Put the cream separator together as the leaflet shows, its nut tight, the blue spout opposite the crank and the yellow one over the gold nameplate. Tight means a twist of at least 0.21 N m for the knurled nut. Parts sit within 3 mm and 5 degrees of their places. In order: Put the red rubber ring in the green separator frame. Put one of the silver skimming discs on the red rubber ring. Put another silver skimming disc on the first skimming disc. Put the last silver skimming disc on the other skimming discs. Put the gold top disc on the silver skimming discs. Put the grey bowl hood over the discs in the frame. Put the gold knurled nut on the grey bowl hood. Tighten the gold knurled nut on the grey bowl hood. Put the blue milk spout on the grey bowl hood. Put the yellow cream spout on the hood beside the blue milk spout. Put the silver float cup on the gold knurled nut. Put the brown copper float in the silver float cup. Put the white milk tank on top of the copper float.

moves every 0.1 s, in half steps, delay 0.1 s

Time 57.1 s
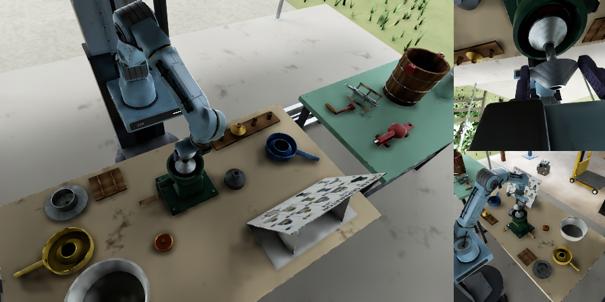C553 R490686382484595526415500447069e448601422

R500524500
R500516502
hold
R500502500500498500500
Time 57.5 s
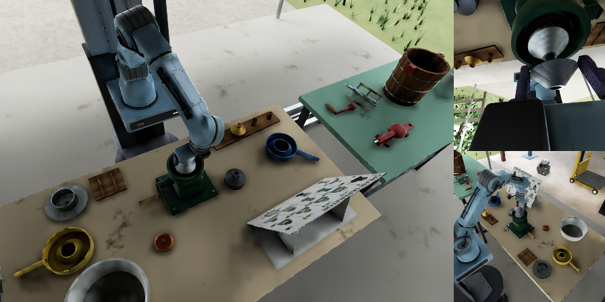C553 R490690382484595526415500447069e449602421

hold
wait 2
R500500498
R502502498
R500504498
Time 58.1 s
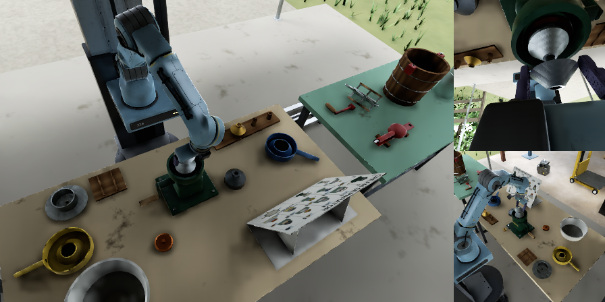C553 R490690382484595526416500446069e449603420

R500506498
R500512500
R500520500
R500524500
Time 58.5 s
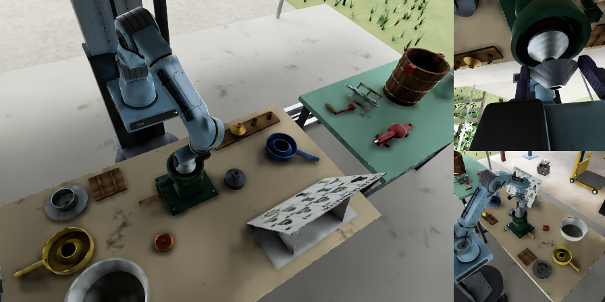C553 R490693382484595526416500446069e449604419

R500524500
R502524500
R502522500
R500518500
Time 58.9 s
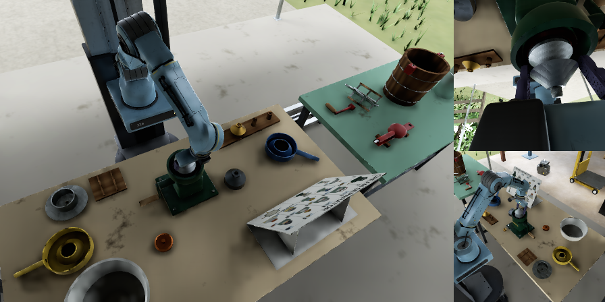C553 R490698382484595526416500446069e451606417

R500514500
R500510500
R500506500500500500514
hold
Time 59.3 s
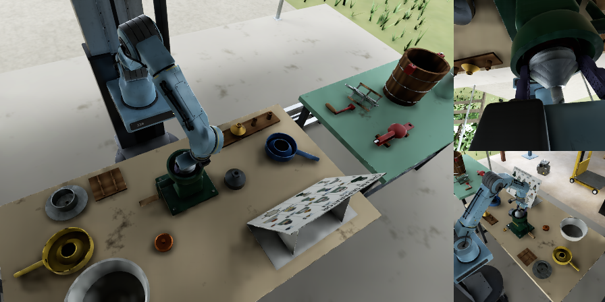C553 R490701381484595526416500446069e451607417

hold
hold
hold
R503500495
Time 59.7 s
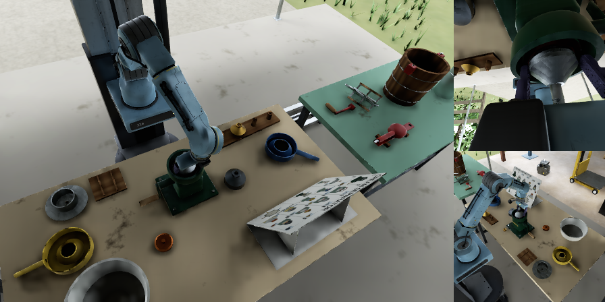C553 R490701382484595526416500446072e451607417

R505500493
R505500495
R502500498
hold
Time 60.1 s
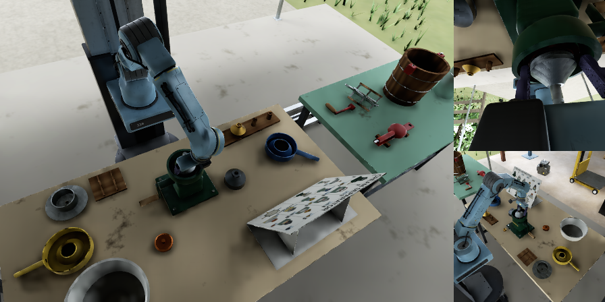C553 R490701380484595526416500446072e451607416

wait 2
R500496500
R500490500
R500476500
R502464500
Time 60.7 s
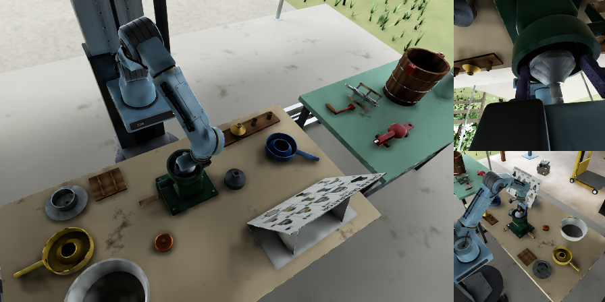C553 R490699380484595526416500446072e451606417

R500452500
R500442502
R503438503
R506442509500496500500
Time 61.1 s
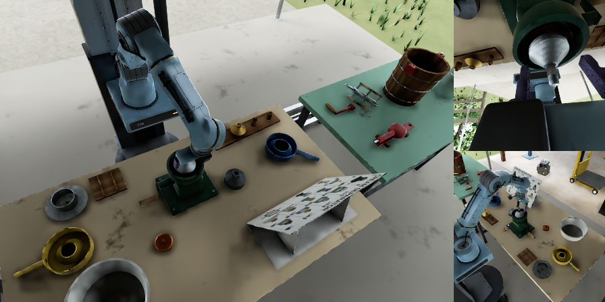C553 R491688381484595526416500446072e449602421

R513454524500488498500
R521468542498478498466e496478528
R532494565495468497500
R542514583492460493500
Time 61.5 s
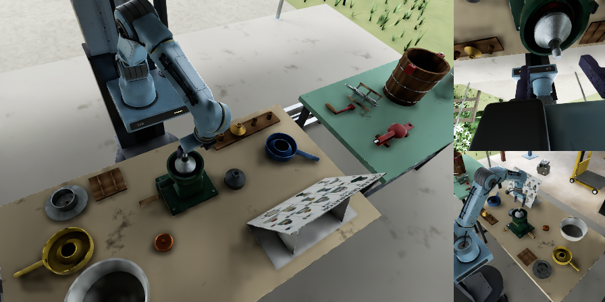C553 R494679387482596522423500437066e449597427

R552530597492452491500
R554540599492450490500
R552546597494452489500
R550548600496452489500
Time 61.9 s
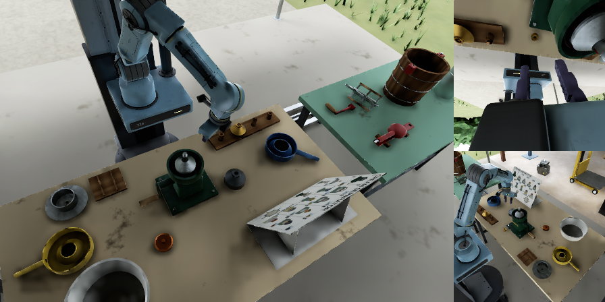C553 R504685405482598512446500416038e452594434

R550550598496454491500
R552556599497452488500
R554558597497454488500
R551562593499454488500
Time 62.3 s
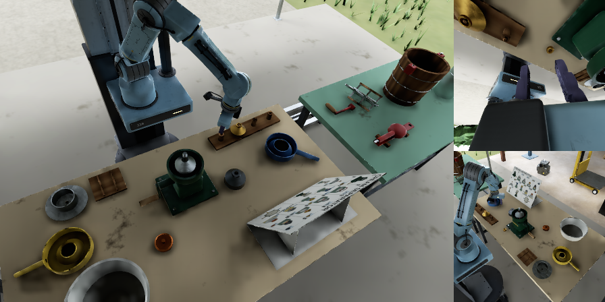C553 R516697426487599503479500402038e460595439

R548562592500456490500
R547564592502456489500
R542564583502460489500
R537560568502468491500e553538509
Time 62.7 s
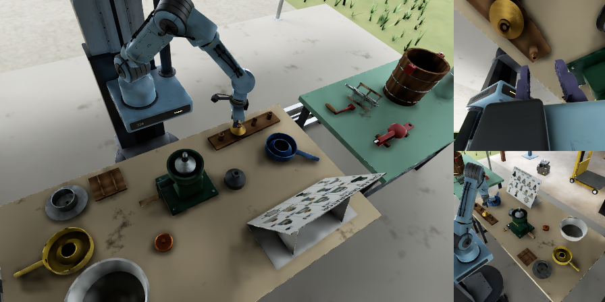C553 R528712449496600500518500402038e476603443

R527550549501478494500e544534507
R517538529501486496500
R507524513
R503514503
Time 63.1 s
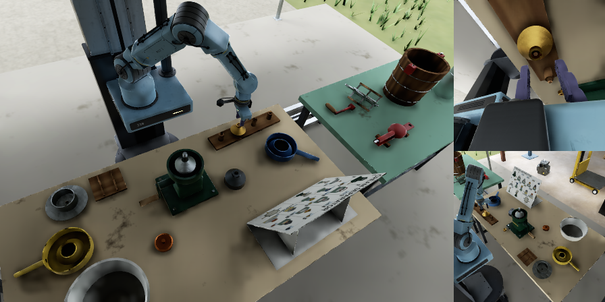C553 R533722458500600500533500405038e484609443

hold
R500500498
hold
hold
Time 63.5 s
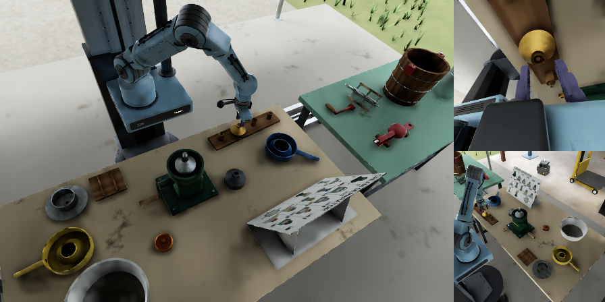C553 R534723458500600500532500405038e484609443

hold
R500506500
R500512502
R500520502
R498524500
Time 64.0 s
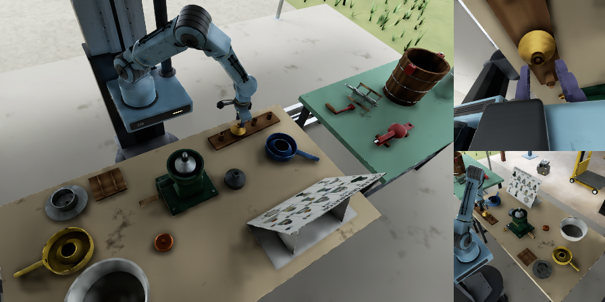C553 R534725458500600500532500405038e485611443

R498524498
R499518496
R502512498
R502506498
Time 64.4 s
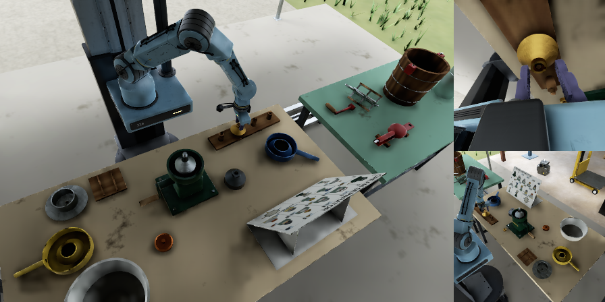C553 R534730458500600500532500405038e488613443

hold
R500500498500500500477
hold
hold
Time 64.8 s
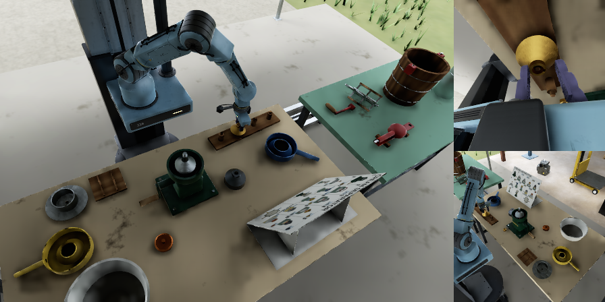C553 R534730458500600500532500405035e488613443

hold
hold
hold
hold
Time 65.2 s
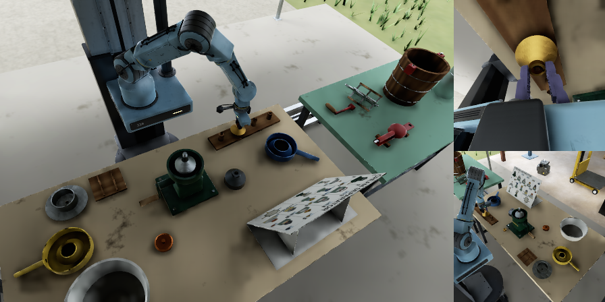C553 R534730458500600500532500405024e488613443

hold
R500494500
R500488500
R500474500
R500460500
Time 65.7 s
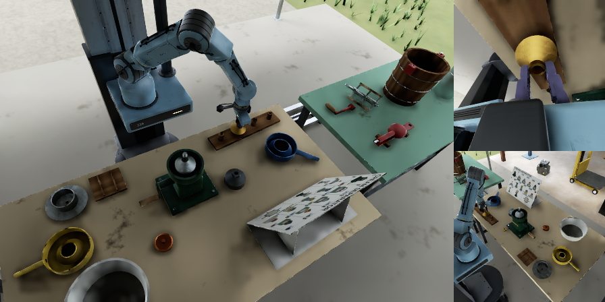C553 R534727458500600500532500405024e486612443

R498446500
R497438495500504500500
R490434484500516500500
R481434467500532500500
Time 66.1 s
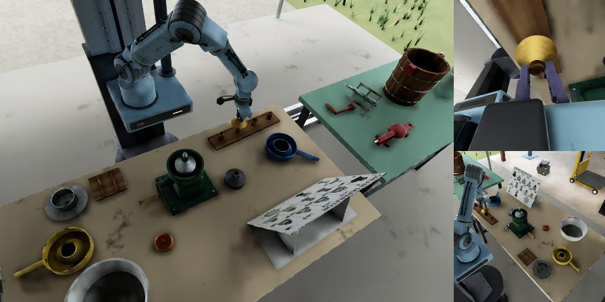C553 R533714456500600500527500404024e478604444

R468434448500550500500
R458436429500566500500
R454440418500574500500
R448440413500580502500
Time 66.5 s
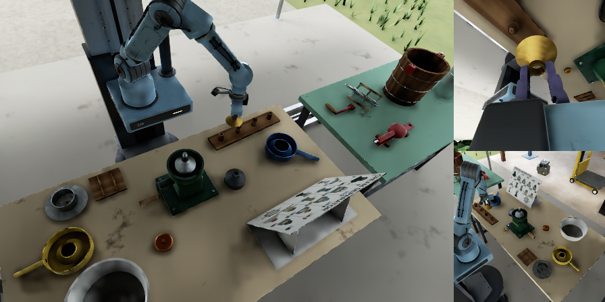C553 R524700442501600500481500402024e464594445

R446442411500584502500
R446444409500586500500
R445446407500586500500
R443450406500588500500
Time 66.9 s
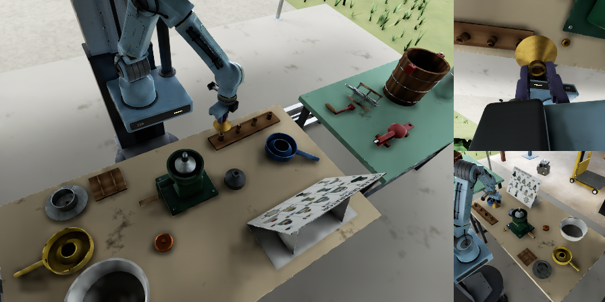C553 R513689425500600500431500427024e454589447

R445456407500586500500
R445458406500588500500
R443462406500588502500
R443466408500588502500e480500484
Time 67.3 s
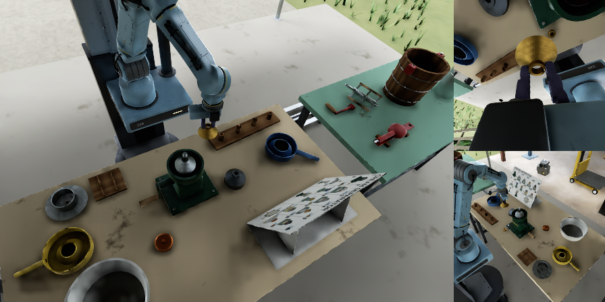C553 R499679403500600500400500493024e445586447

R443468406500588500500
R445474407500584500500
R452486418500574500500
R462500437500560500500
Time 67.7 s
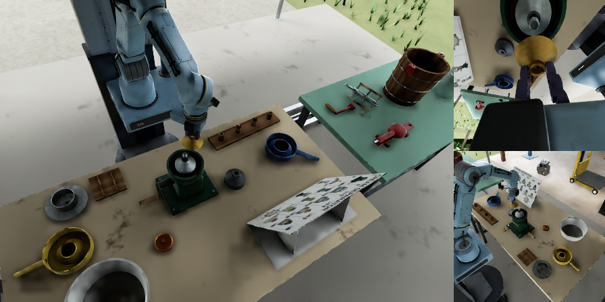C553 R487673384500600500415500553024e443587442

R475516458498542500500
R487530476498524500500
R496534491
R498530498500502500500
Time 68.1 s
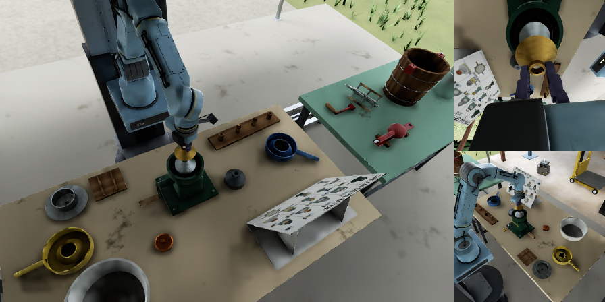C553 R483679377500600500429500570024e444589438

R500522500
R500512500
R500506500
hold
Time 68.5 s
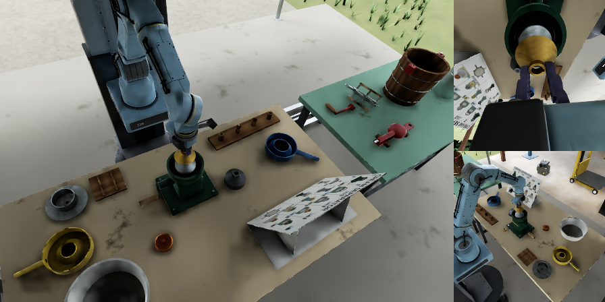C553 R483682377500600500429500570024e445590437

R500500500
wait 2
R500500502
R500502502
R500502502
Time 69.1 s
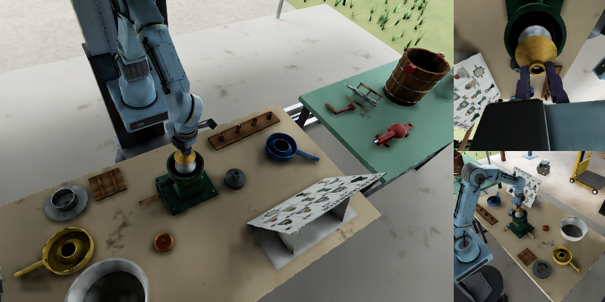C553 R483682378500600500428500570024e445590437

R500504502
R500512500
R500520500
R500526500
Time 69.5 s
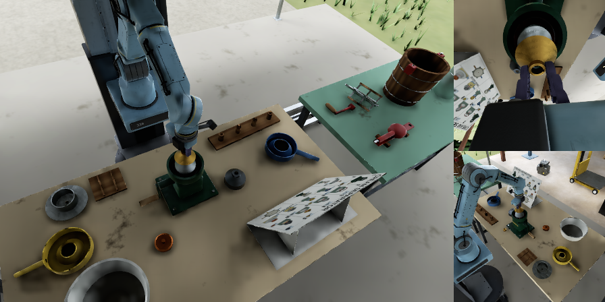C553 R483685378500600500429500570024e446591436

R498526500
R500524500
R500522500
R500516500
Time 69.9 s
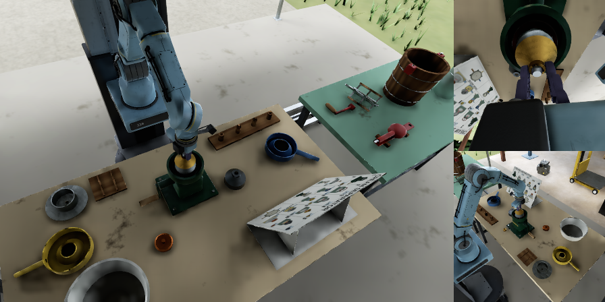C553 R483690378500600500428500570024e447592434

R500510500
R500506500
hold
hold
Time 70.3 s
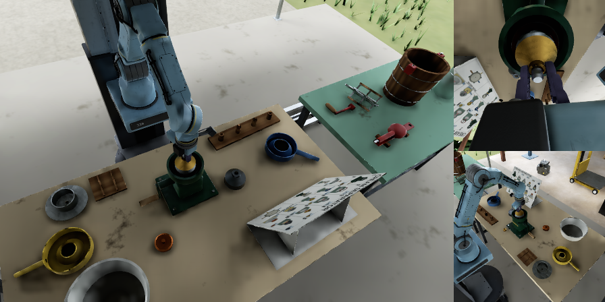C553 R483692378500600500428500570024e447593433

hold
R502500500500500500515
R502500500500500500512
hold
hold
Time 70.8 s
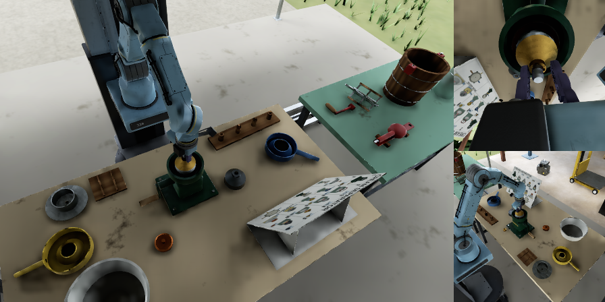C553 R483692378500600500429500570036e447593433

R500498500
R500496500
R500486500
R500474498
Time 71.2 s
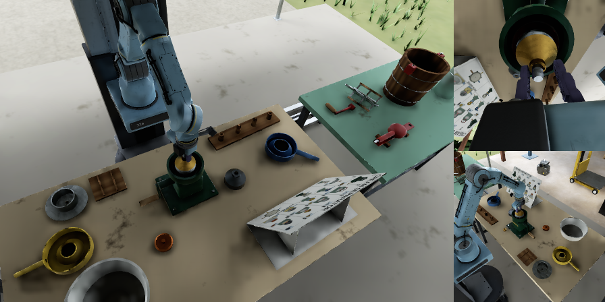C553 R483690378500600500429500570036e447592434

R502460498
R502448500
R511448504500494500500
R524466507500484500500
